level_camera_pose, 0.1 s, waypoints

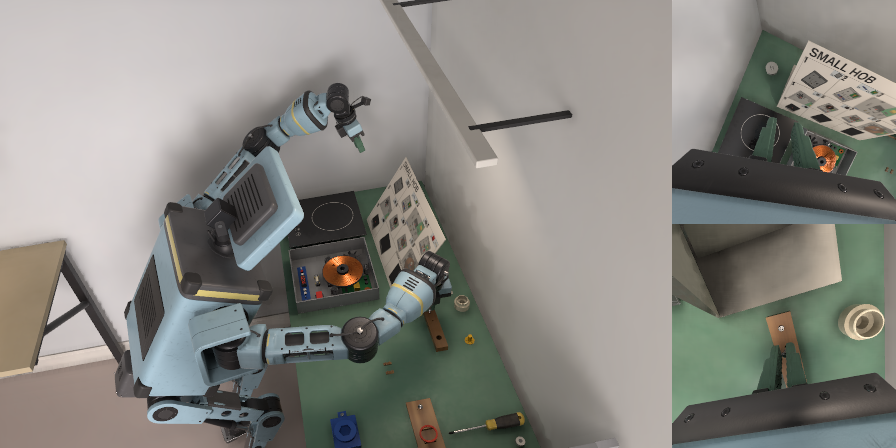R 183 1403 1091, -1 100 10, 99 0 14, 8. L -6 1102 1542, 28 96 9, 35 -1 -93, 22. Base. Camera 1454, -5 68 73, 100 8 0
R546851523499600510599500514008 L498775636528596509535499407022 B500500500

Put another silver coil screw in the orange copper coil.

R545845521499599510599499514006 L498775635 B499501499
